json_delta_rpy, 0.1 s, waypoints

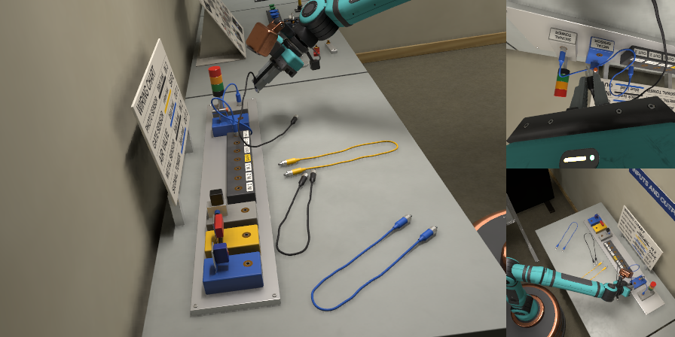R 593 -536 129, 76 -20 -62, 1 96 -29, 12. Camera 1005 703 627, -24 -83 -50, -93 35 -14

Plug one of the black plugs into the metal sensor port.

{"arm": {"position": {"x": 9.8, "y": -0.1, "z": -2.3}, "rotation": {"roll": 5.0, "pitch": -3.8, "yaw": -5.6}, "grip": 0.00}}
